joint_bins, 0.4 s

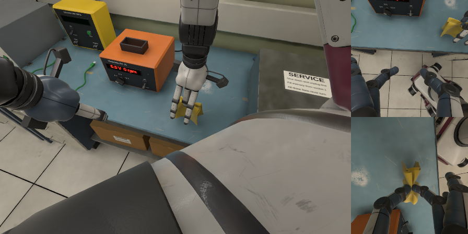R joints 149 -16 -8 127 -138 26 17, 416 -234 107, 1 -1 -100, -59 80 -2, 0, tips 0 -6 145, 23 80 145, 0 12 146, -23 80 144. L joints 111 39 81 133 82 65 -39, 427 46 193, 29 -32 -90, -72 -69 1, 45, tips 0 32 145, 23 -103 129, 0 -31 147, -23 -100 131. Torso joints 233. Camera 125 -33 505, 52 -26 -82, -45 -89 0

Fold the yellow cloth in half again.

131 126 129 130 128 129 129 0 128 128 128 128 128 128 128 128 128 128 128 128 128 128 128 128 128 128 128 91 128 128 128 128 128 128 128 128 128 128 128 128 128
